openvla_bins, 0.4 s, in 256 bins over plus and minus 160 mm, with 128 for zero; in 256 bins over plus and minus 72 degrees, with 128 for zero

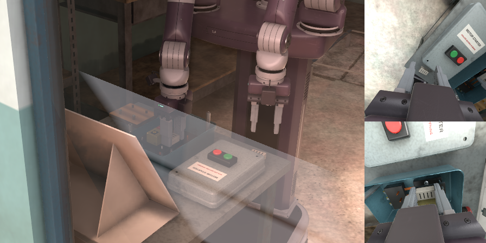R -24 41 1549, -3 88 47, -62 35 -70, 39. L 199 11 1462, -2 88 47, -99 -9 11, 43. Base. Camera 827, 2 -89 -46

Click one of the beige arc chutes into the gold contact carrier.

129 132 130 128 128 128 0 128 128 128 128 128 128 117 128 128 128
